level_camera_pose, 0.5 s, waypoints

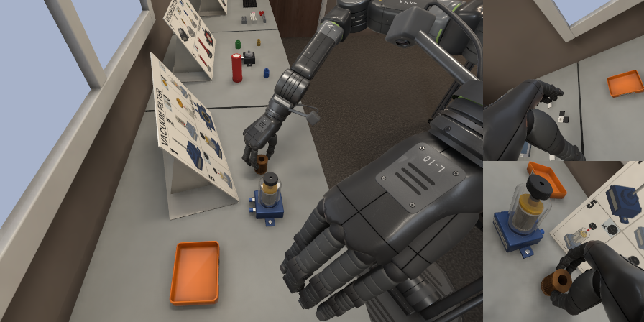R 40 557 504, 0 100 0, -82 0 -57, 31, tips 15 22 124, 24 68 126, 6 68 125, -10 41 57, -21 41 52. L 95 257 112, 0 100 0, 91 0 42, 96, tips 15 12 123, 21 -106 124, 4 -106 125, -13 -107 122, -28 -104 102. Camera 1457, -2 74 67, 100 3 0
R510639376500600500418500443031t500500500i500500500m500500500r500500500l500500500 L524564278500600500591500542096t500500500i500500500m500500500r500500500l500500500

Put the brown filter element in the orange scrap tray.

R510620372500600500418500443016t501513497i499494498m500496499r499503498l500501498
